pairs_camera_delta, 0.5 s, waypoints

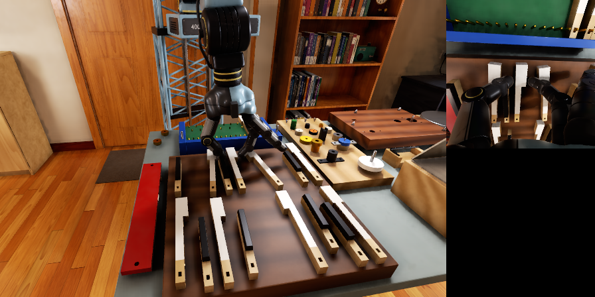R 23 7 602, 7 85 52, 98 -14 11, 29, tips 0 -27 175, 30 122 160, 0 25 178, -30 122 159. Camera 337, 1 -86 -51

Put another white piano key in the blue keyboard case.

position x=+0 y=+1 z=+1 grip=-10 thumb thumb_x=+0 thumb_y=+4 thumb_z=+1 index index_x=+0 index_y=+4 index_z=-4 middle middle_x=+0 middle_y=-5 middle_z=+0 ring ring_x=+0 ring_y=+3 ring_z=-3
